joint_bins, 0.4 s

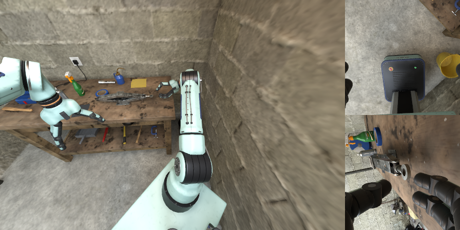R joints 41 51 -26 62 39 107 28, 636 -604 94, 65 65 -39, -41 -13 -90, 32, tips 0 -28 176, 15 26 178, -15 26 178. L joints -39 31 -7 85 -40 89 102, 532 -16 270, 0 0 -100, 0 -100 0, 152, tips 0 92 177, 15 -91 178, -15 -91 178. Torso joints 522. Camera 21 -60 725, 43 -50 -75, -76 -65 0

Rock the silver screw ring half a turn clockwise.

129 117 127 126 119 138 133 66 128 125 128 128 130 128 128 131 128 128 128 128 128 128 128 128 255 128 128 128 128 128 128 128 128 128 128
